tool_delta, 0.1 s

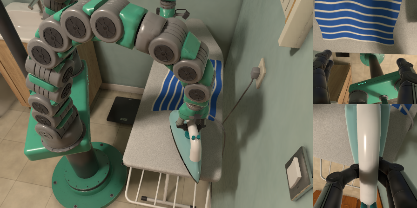R 116 690 486, -1 100 8, 99 0 15, 0, tips 0 -2 141, 12 5 144, -12 4 143. L 43 582 859, 0 100 0, -21 0 -98, 126, tips 0 75 145, 12 -74 147, -12 -74 147. Camera 1721, 0 75 66, 100 0 0

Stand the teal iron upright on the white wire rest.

R483486495501500482500t500517490i500483492m500485492 L500500500
